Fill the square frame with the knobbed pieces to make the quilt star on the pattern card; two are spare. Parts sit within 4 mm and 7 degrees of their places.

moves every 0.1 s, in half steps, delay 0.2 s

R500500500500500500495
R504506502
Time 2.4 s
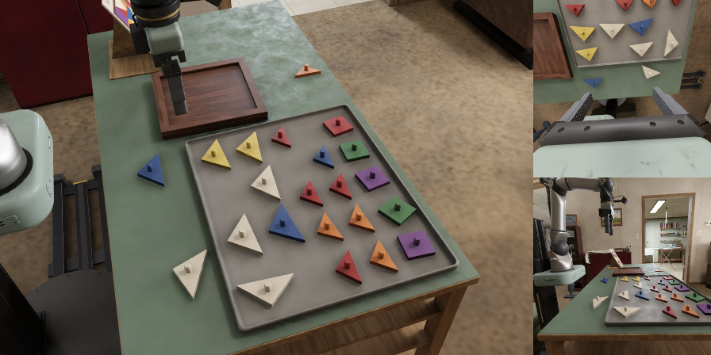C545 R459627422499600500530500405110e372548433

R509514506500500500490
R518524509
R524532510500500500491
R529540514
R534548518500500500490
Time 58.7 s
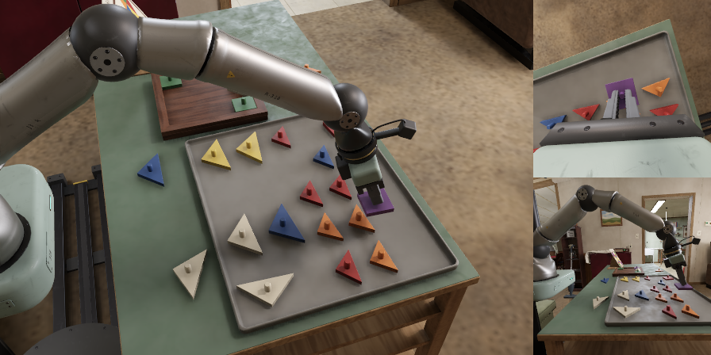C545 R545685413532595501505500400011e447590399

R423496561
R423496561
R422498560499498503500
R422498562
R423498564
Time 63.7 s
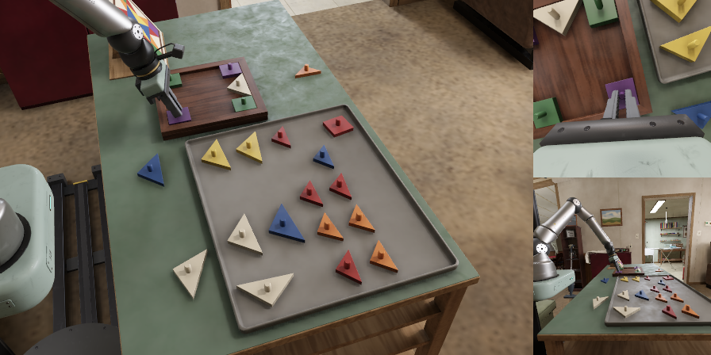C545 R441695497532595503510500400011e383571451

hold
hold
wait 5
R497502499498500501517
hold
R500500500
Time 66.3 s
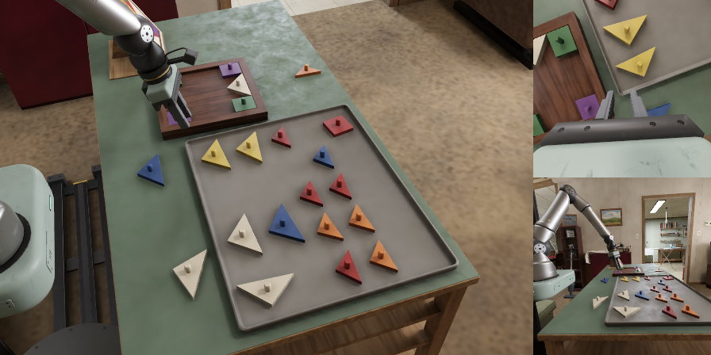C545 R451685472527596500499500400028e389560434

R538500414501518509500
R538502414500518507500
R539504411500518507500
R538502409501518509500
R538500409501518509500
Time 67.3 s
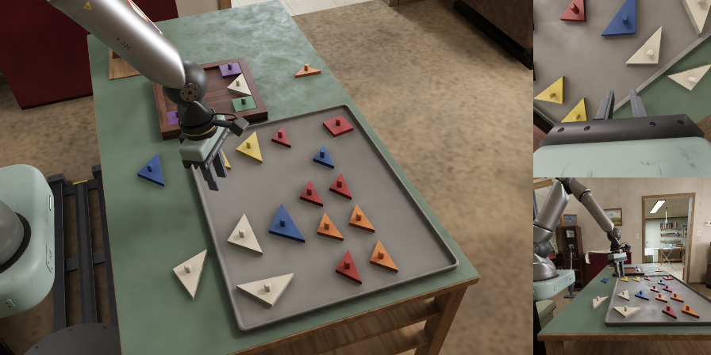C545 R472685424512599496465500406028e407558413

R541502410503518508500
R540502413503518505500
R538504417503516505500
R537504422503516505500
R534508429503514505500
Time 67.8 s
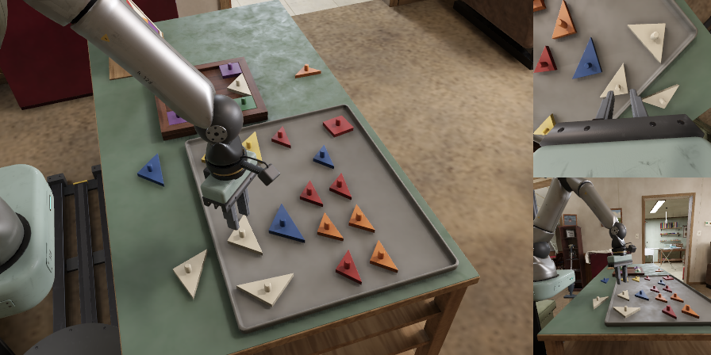C545 R483686399504600498450500413028e417561403

R529510435502510503500
R527514441501508502500
R523522451501506502500
R516530460501504502500
R511532473
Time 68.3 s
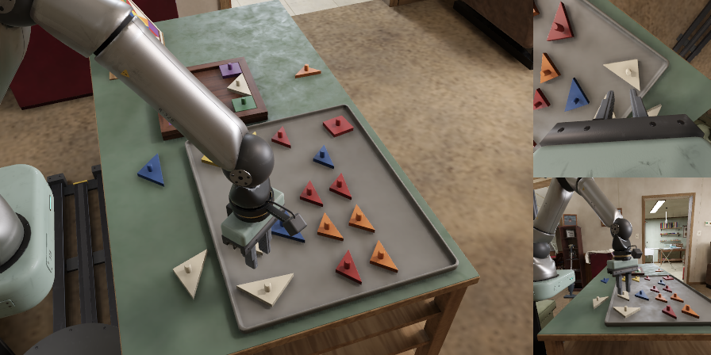C545 R491688379500600501441501420028e427567394

R505534487
R502532496
R501528497
R499522498
R500516500
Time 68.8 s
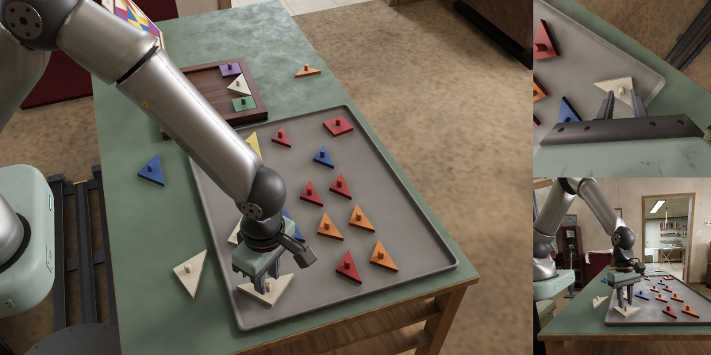C545 R494697373499600501439501421028e434573391

R500508500
hold
hold
R501500502500500500472
hold
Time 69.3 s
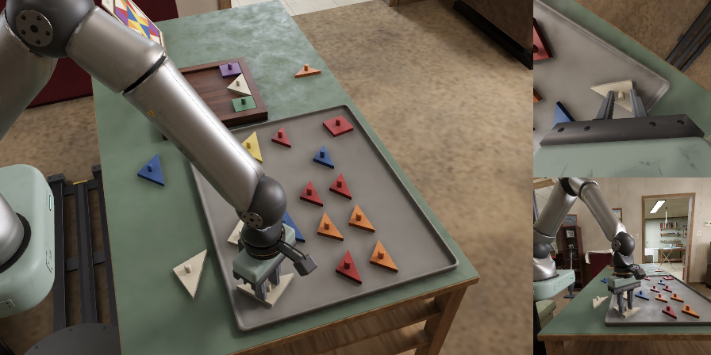C545 R494700373499600501439501421028e436575391

R500500500
hold
hold
hold
R500488500
R498474501
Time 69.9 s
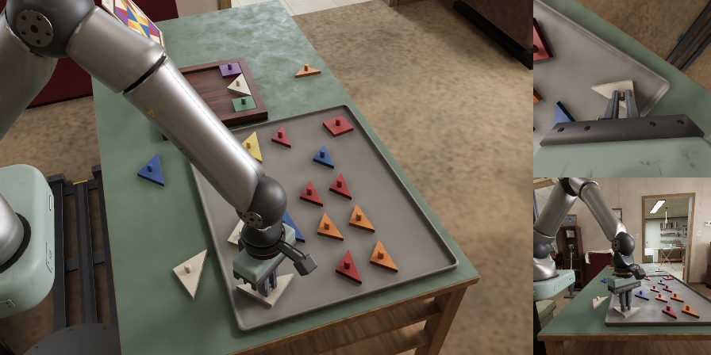C545 R494700373499600501439501421011e436575391

R498464501
R498458504
R494456516
R486456533500498500500
R479464555500492500500
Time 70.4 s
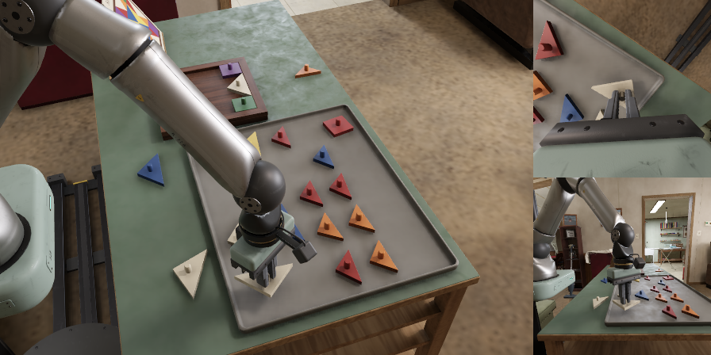C545 R494692374499600501439501421011e432571391

R472476569498488501500
R467486580498480501500
R463492585501474502500
R461496589501470502500
R460498592500468500500
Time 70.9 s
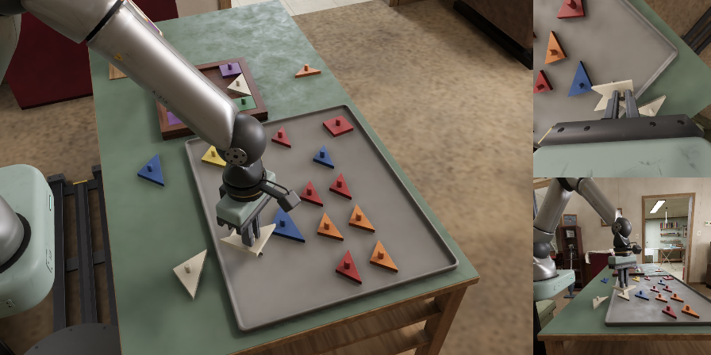C545 R487685391499600500449500414011e422564398

R462498591500466500500
R462498586500466500500
R463500588500466500500
R462500591503466501500
R461500589501468502500
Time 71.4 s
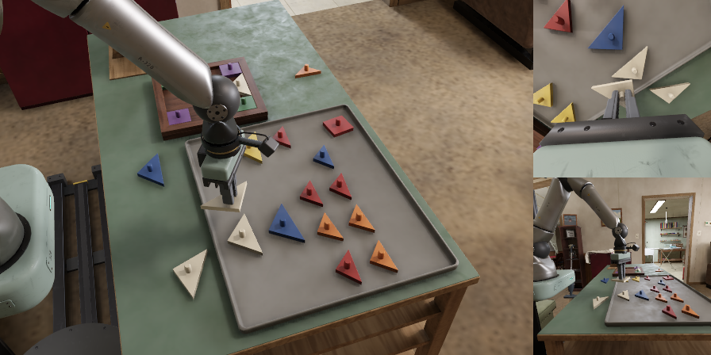C545 R476684416499600500479500402011e415560405

R460498587500468500500
R462496586500466500500
R463494585500466500500
R464498587500468500500
R464502589501468502500
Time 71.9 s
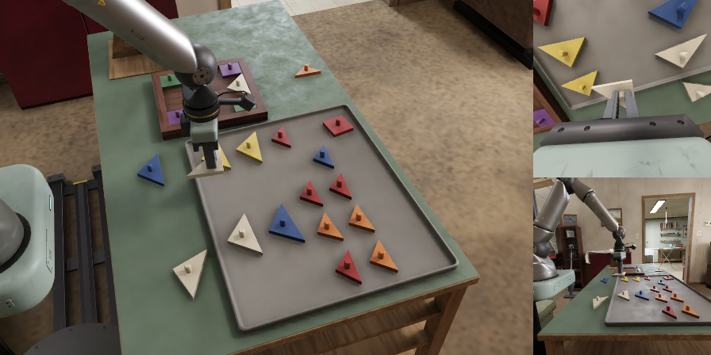C545 R466684440499600500511500401011e410559412

R465502591503466501500
R462502591502466499500
R461498589500468500500
R463498588500468500500
R465498588500466500500
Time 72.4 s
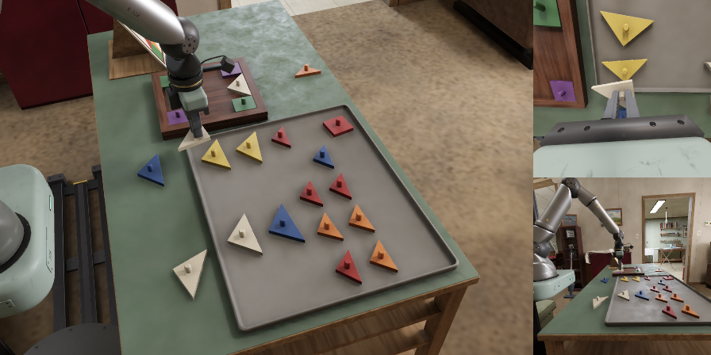C545 R455684465499600500542501409011e408561421

R464500589500466500500
R464500589500468500500
R464498587502470499500
R465498581502472499500
R468500574500474500500
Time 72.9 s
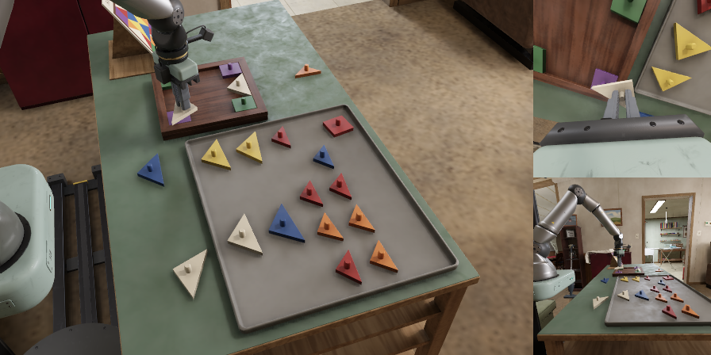C545 R446683490499600499568500426011e407566431

R469502569501480502500
R472506562501488502500
R475510556502492499500
R479516548500494500500
R485522534
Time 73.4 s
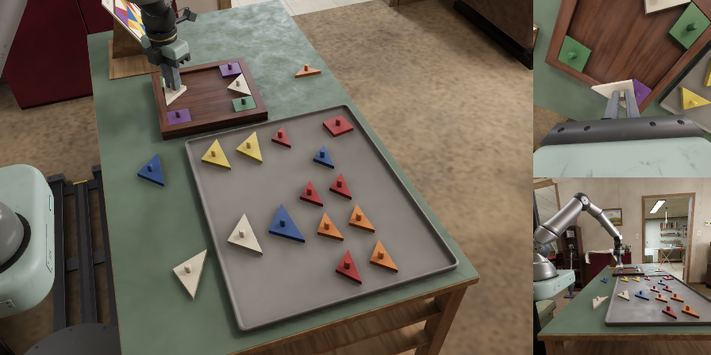C545 R437684509499600499580501440011e406572441

R491528526
R495528513502500499500
R498526504
R500520500
R503514501
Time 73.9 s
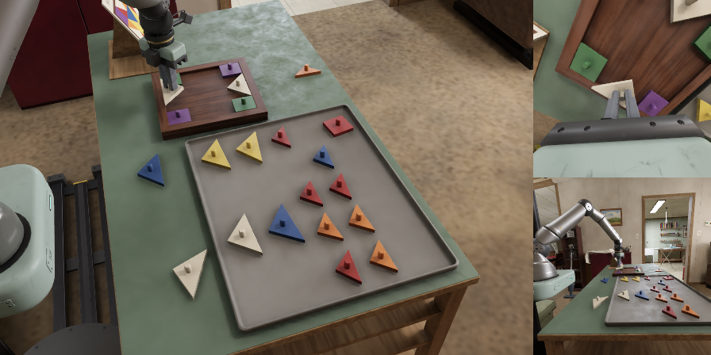C545 R434691516499600500581501442011e406578448

R501508502
hold
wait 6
R502502499
hold
R502504499
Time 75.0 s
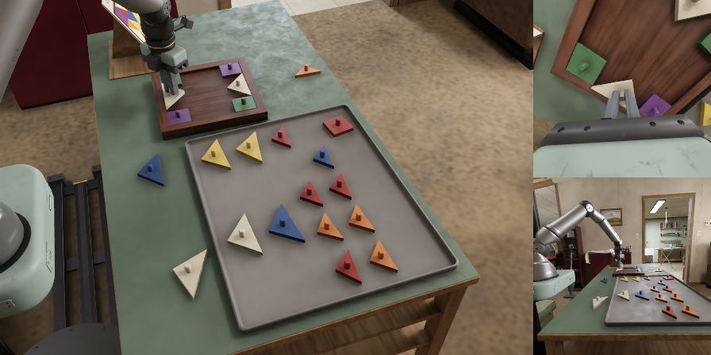C545 R434693517499600500581501442011e407580450

R502504499
R500506500
R500506500
R498506501
R497506499
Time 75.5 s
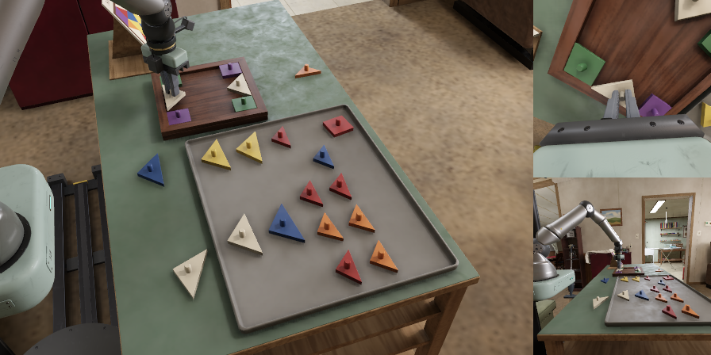C545 R435695516499600500581501442011e407581450

R497506499
R500504500
R500504500
R500504500
R497504499
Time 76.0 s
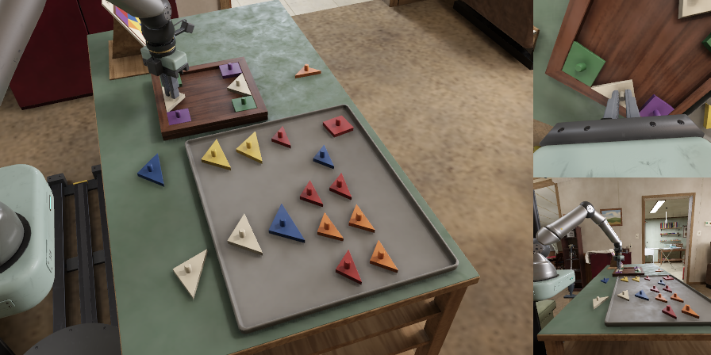C545 R434696516499600500581501442011e407581451

hold
hold
R500500500
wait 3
R500500500500500500517
hold
hold
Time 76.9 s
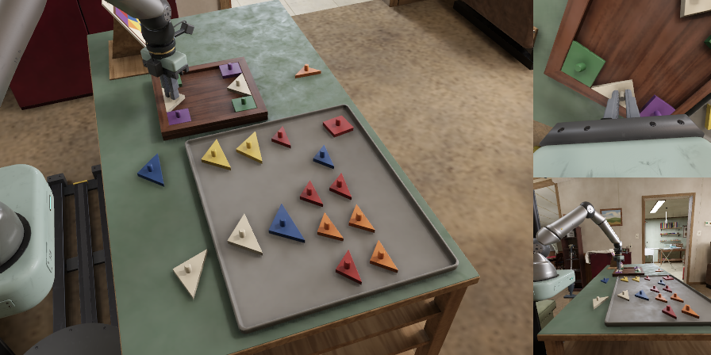C545 R434697516499600500581501442011e407581451

hold
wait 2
R500488500
R500476500
R502466496
R506462491
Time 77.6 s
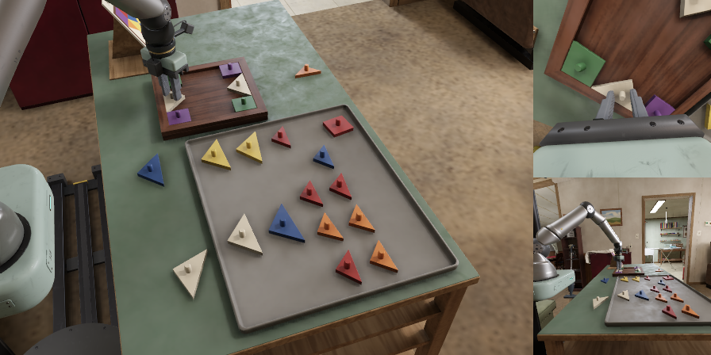C545 R434696516499600500581501442028e407581450

R511462473498502501500
R519468456498506501500
R527478441500512500500
R531486428500516500500
R535494419500524500500
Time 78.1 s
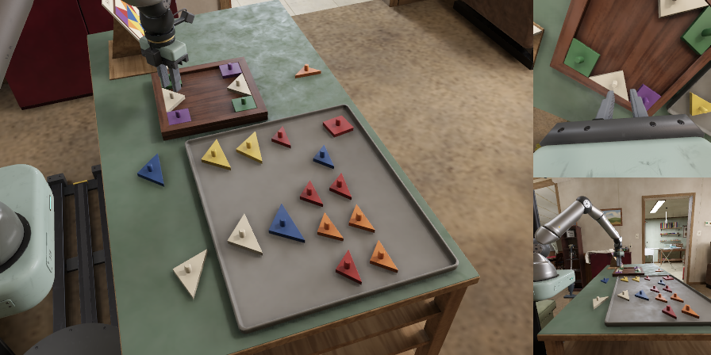C545 R437686511499600499580501440028e406575444

R537500412500530500500
R537500412500532500500
R539498411498532501500
R541500410498532501500
R539502411500532500500
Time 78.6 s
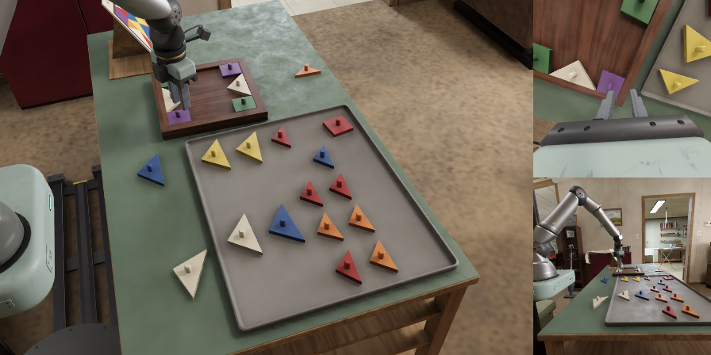C545 R446685489499600500564501423028e407566432

R536500413499532498500
R536500413499532498500
R536500413500532500500
R540502413500532500500
R538502414498532501500
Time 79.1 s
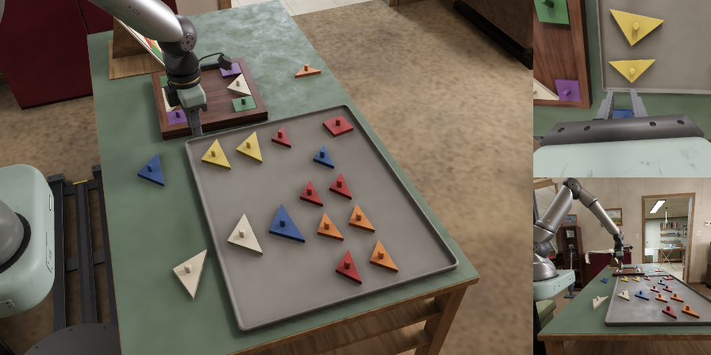C545 R456685464499600500537500407028e408562422

R537502412498532501500
R536504413500532500500
R537504415500532500500
R537502415500532500500
R535500419500530500500
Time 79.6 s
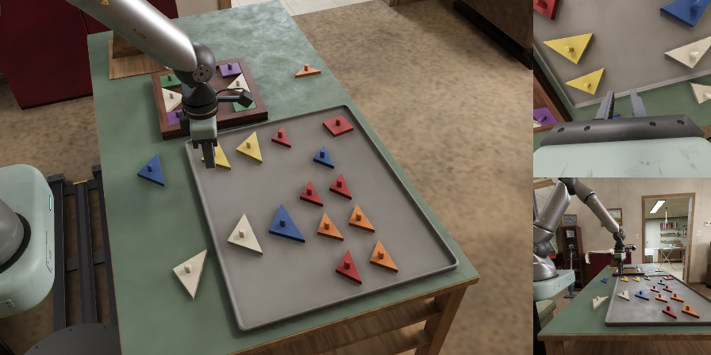C545 R466685440499600501507501400028e411560413

R534502422500528500500
R532506426500526500500
R529510432497520499500
R526512442499516498500
R524520450500510500500
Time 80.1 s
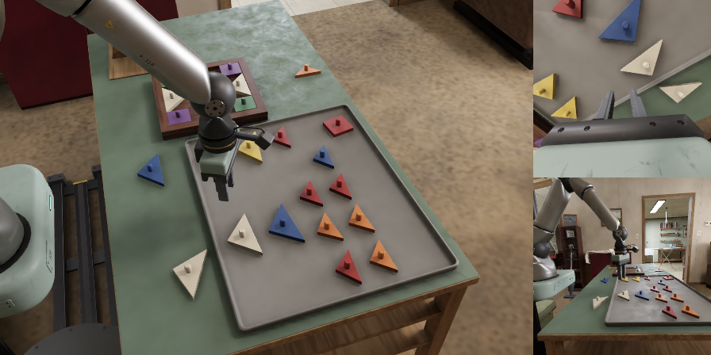C545 R476686418499600501479501402028e416561406

R520528458500506500500
R513532472
R506534484
R504532495
R500528500
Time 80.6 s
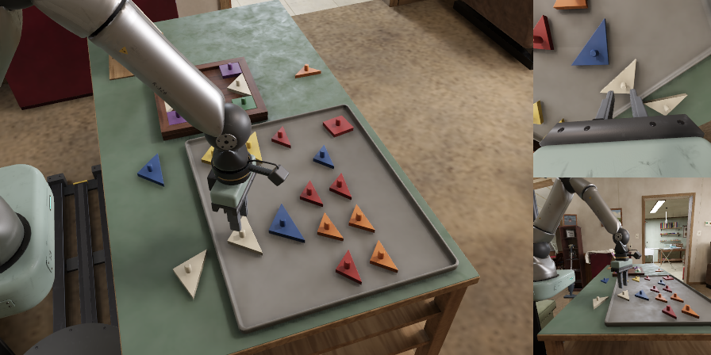C545 R481692405499600501470501404028e423565402

R500522500
R499518498
hold
hold
R501500502500502500472
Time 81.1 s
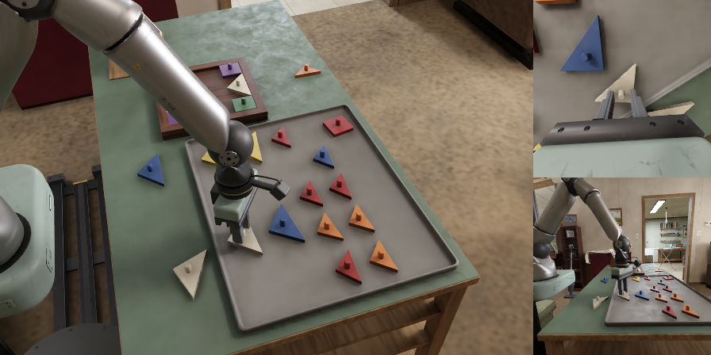C545 R482700404499600501470500404028e427569403

hold
R500500500500500500500
hold
hold
hold
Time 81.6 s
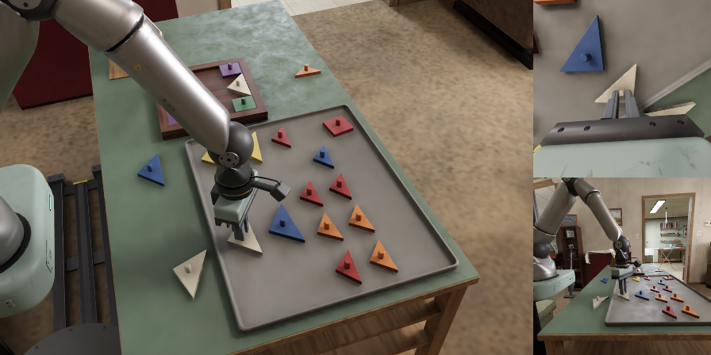C545 R482700404499600501470501405011e427569403

R500488500
R500476500
R499464503
R497458507
R494454523500498500500
R490456543500496500500
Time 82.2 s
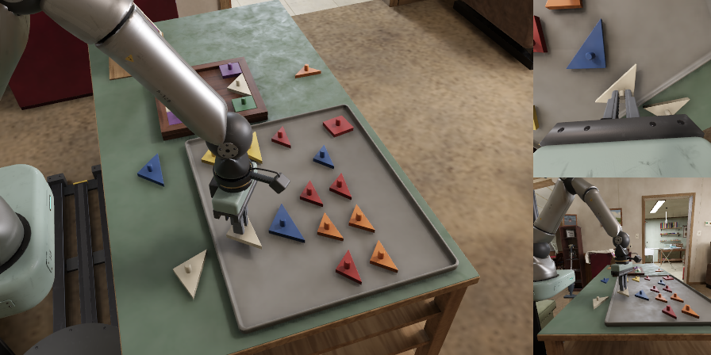C545 R482694405499600501470501405011e424566402

R485468563498490501500
R479480577500484500500
R479488591500476500500
R483492596500470500500
R482498599501466502500
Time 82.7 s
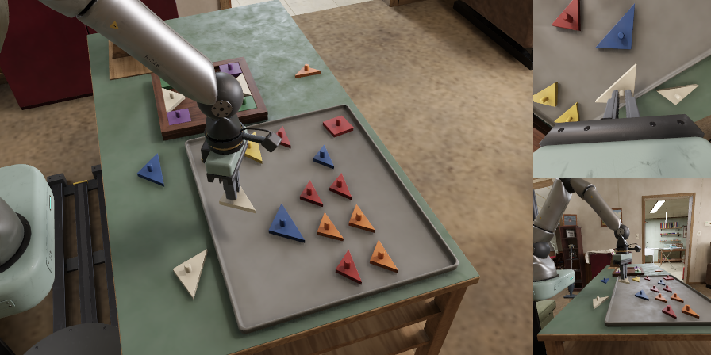C545 R478685420499600501479500402011e416562407

R475500596501466502500
R474498594500466500500
R474498594502466499500
R475496596502466499500
R474496597500466500500
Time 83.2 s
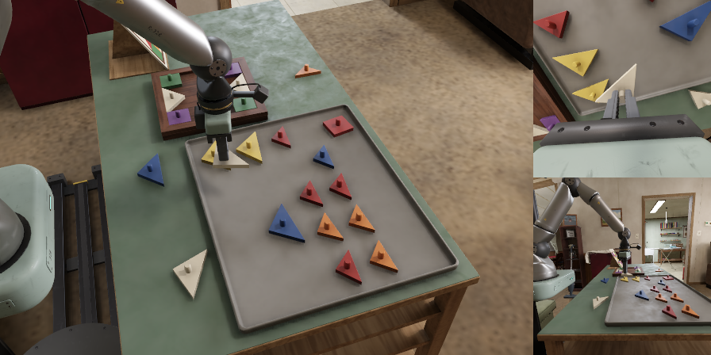C545 R472684447499600500511500401011e414563416

R474498597500466500500
R477498598500466500500
R478500599500466500500
R476500601502464499500
R475500599502464499500
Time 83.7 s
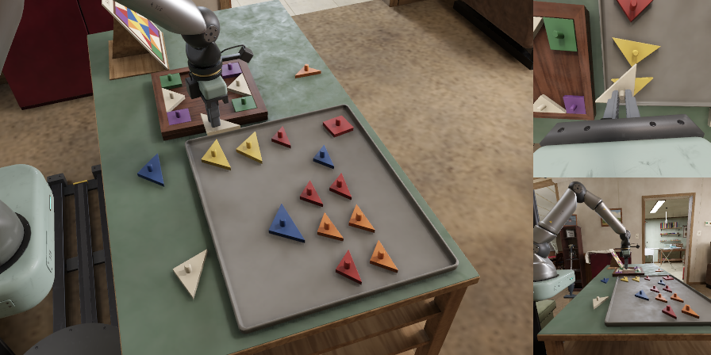C545 R465683474499600500543500410011e413567426

R478498597500466500500
R479498598500466500500
R477498598500466500500
R477498598500466500500
R480500595502466499500
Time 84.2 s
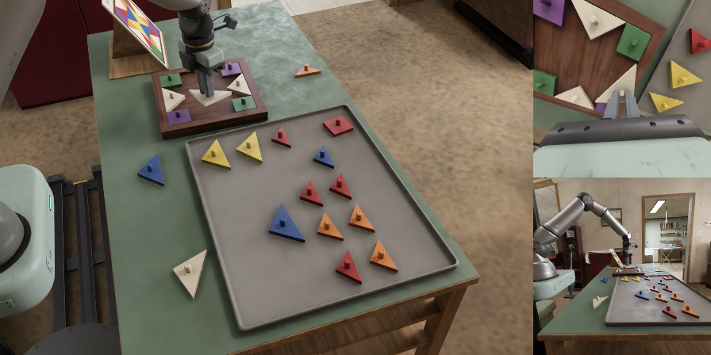C545 R459683501499600499571500429011e415575438

R481500590503470501500
R481500583501472502500
R484502576500476500500
R483506572502482499500
R485510563502488499500
